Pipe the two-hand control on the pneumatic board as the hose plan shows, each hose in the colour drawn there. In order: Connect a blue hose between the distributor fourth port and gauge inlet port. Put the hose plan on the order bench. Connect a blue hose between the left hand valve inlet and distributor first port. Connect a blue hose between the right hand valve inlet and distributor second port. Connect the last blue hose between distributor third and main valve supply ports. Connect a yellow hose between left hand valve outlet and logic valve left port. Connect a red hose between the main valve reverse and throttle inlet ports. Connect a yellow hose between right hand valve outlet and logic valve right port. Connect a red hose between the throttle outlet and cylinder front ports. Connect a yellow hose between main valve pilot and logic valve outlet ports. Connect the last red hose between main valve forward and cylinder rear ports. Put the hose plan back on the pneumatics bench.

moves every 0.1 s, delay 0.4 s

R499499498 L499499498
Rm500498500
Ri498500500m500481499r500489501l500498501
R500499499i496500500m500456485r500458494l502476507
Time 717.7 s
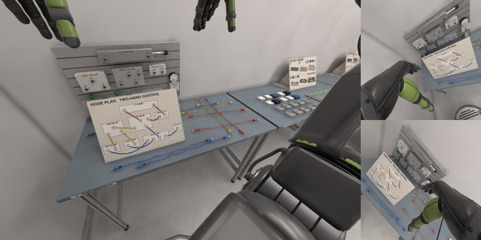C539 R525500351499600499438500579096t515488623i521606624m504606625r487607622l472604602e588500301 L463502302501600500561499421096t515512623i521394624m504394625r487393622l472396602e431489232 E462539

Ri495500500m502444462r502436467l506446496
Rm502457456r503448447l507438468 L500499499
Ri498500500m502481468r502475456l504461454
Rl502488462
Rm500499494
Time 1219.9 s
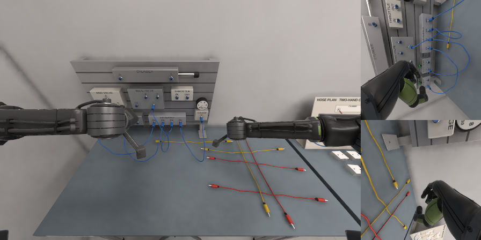C541 R581612356569571511484500599013t517527606i517567608m506544574r490540566l479539560e612545291 L447579330434571523458490410013t518473607i517433608m506456575r490460566l479461560e393539286 E500540

R498533512500504500500
R500533505
R501530501e489518504
R500523499
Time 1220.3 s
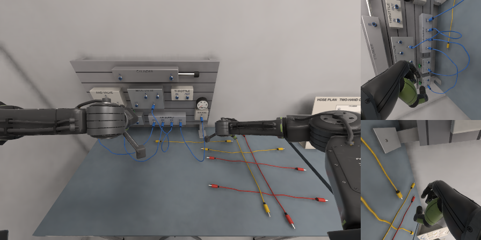C541 R580627368570571501498500600013t517527606i517567608m506544574r490540566l479539560e600552300 L447578330434571523458490410013t518473607i517433608m506456575r490460566l479461560e393539286 E500540

R500516498
R500508498
hold
hold
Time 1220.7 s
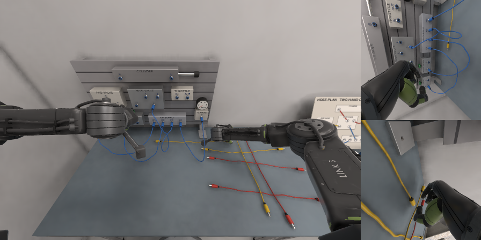C541 R580639371570571499501501600013t517527606i517567608m506544574r490540566l479539560e593562303 L447578330434571523458490410013t518473607i517433608m506456575r490460566l479461560e393539286 E500540

hold
hold
R501498500
hold
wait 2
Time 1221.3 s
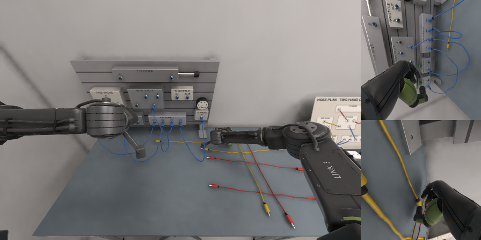C541 R580644371570571499500500600013t517527606i517567608m506544574r490540566l479539560e592565304 L447578330434571523458490410013t518473607i517433608m506456575r490460566l479461560e393539286 E500540

R502500499
R503501498
R504503498
R503503498
R502503499
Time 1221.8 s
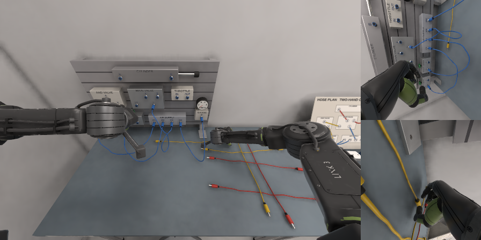C541 R580644371570571500500500600013t517527606i517567608m506544574r490540566l479539560e592565303 L447578330434571523458490410013t518473607i517433608m506456575r490460566l479461560e393539286 E500540

R500503499
R499503499
R499502498
R500502498
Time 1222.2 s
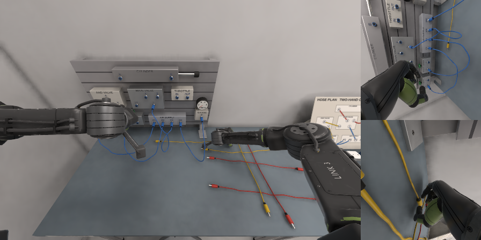C541 R581645371570571499501500600013t517527606i517567608m506544574r490540566l479539560e593565303 L447578330434571523458490410013t518473607i517433608m506456575r490460566l479461560e393539286 E500540

R500499499
hold
hold
hold
hold
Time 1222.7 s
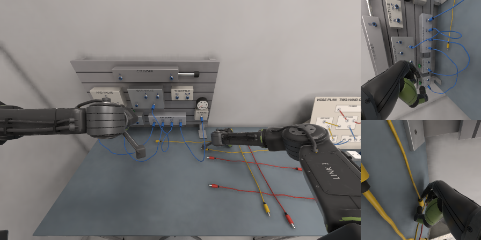C541 R581646371570571500501500600013t517528606i517567608m506544574r490540566l479539560e592566303 L447578330434571523458490410013t518473607i517433608m506456575r490460566l479461560e393539286 E500540

hold
Rt501505500i501495500
Rt500505500
R501500498
Ri500495500
Rt500501500i500495500
R500500499t500499500
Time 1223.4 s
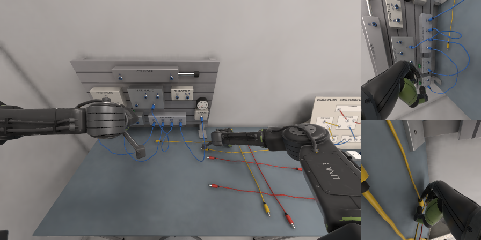C541 R581646371570571500501500600013t517528606i517567608m506544574r490540566l479539560e592566303 L447578330434571523458490410013t518473607i517433608m506456575r490460566l479461560e393539286 E500540

Rt500496500i500495500
Rt500500499i500499499
Rt501505498i501496498m500500498r500500498l500501498
Rt501509497i501494496m500500497r500500497l500500497
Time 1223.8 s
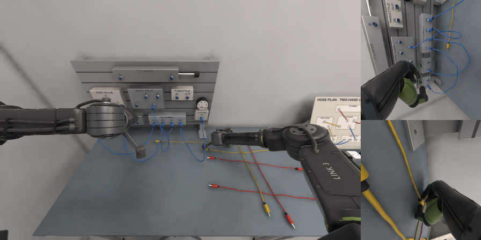C541 R581646371570571500501500600004t517533606i518560608m506544574r490540566l479539560e592566303 L447578330434571523458490410013t518473607i517433608m506456575r490460566l479461560e393539286 E500540

Rl501500497
Rt500507498i501493497m500500497r500500497l501500497
Rm500500497r500500497
Rm500500497l500500498
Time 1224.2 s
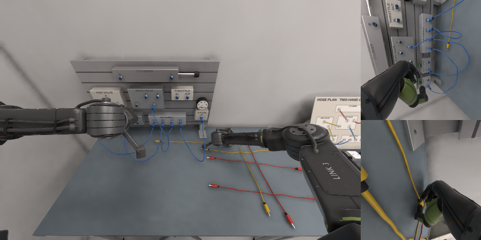C541 R581646371570571500501500600005t517531606i518558608m506544574r490540566l479539560e592566303 L447578330434571523458490410013t518473607i517433608m506456575r490460566l479461560e393539286 E500540

Rm500500497r500500497l500500498
R500498499t501508496i502491495m500500497l500500498
R501495499m500500497r500500497l500501498
R501492499t501507497i502491496m500500497l500501498
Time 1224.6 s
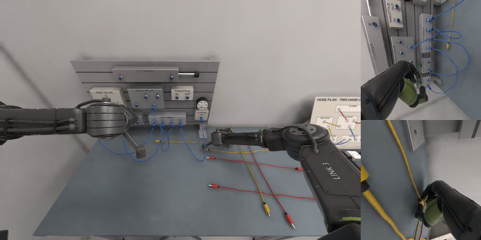C541 R581646371570571500501500600002t517534606i518558608m507544570r490540562l480539556e592566303 L447578330434571523458490410013t518473607i517433608m506456575r490460566l479461560e394539286 E500540

R500490499501500500500t500504498i501494497m500500497r500501498
R500490499t500503499m500501498l500501499
R500490499i500495497
R500491499r499502499
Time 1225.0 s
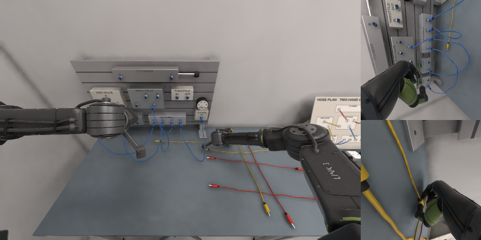C541 R581646371570571499500500600002t517534606i518558608m507544567r491540559l479539554e593566303 L447578330434571523458490410013t518473607i517433608m506456575r490460566l479461560e393539286 E500540

R501491499l500501500
R501492499
hold
hold
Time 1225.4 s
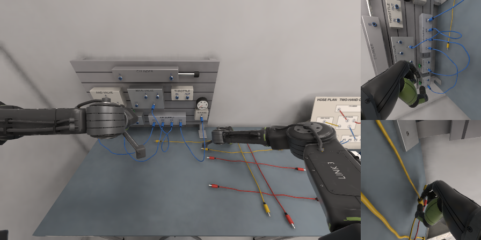C541 R581643371570571500500499600002t518534606i519558608m507545563r491541557l479541552e594564303 L447578330434571523458490410013t518473607i517433608m506456575r490460566l479461560e393539286 E500540

hold
hold
hold
R499499499
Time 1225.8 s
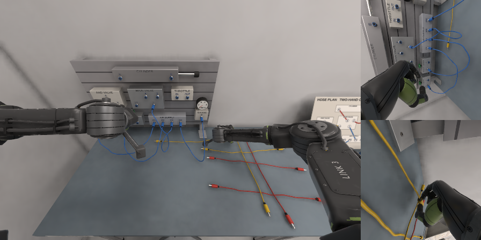C541 R581640371570571500500500600003t518533606i518558608m507545563r490542557l478542552e595562302 L447578330434571523458490410013t518473607i517433608m506456575r490460566l479461560e393539286 E500540

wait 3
B500498500
B500492500
R501500498 B500483500
B500473500
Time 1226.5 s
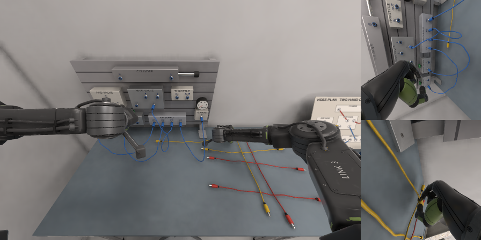C541 R581640371570571500500500600003t518533606i518558608m507545563r490542557l478542552e595562302 L447578330434571523458490410013t518473607i517433608m506456575r490460566l479461560e393539286 E500540

B500464500
B500456500
B499449499
B499444499
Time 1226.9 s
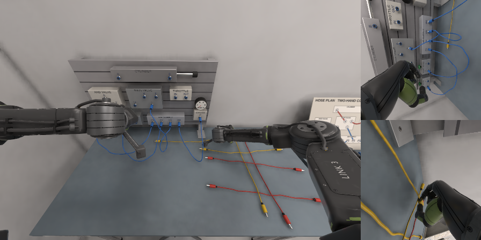C541 R582639370570571500500499600003t518533606i518558608m507545563r490542557l478542552e595562302 L448579330434572523458491410013t518473607i517433608m506456575r490460566l479461560e394539286 E500540

B500440500
B500437500
R500499500 B500436500
B500437500
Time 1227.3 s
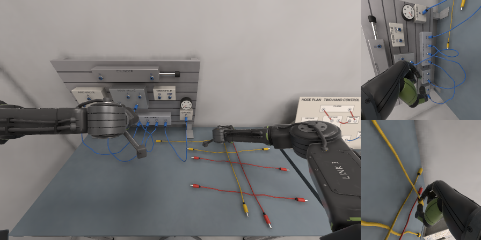C541 R582640370570571500501500600003t518533606i518558608m507545563r490542557l478542552e596563302 L448578330434571523458490410013t518473607i517433608m506456575r490460566l479461560e395539286 E500540

B500439500
B500443499
B500448499
B499455500
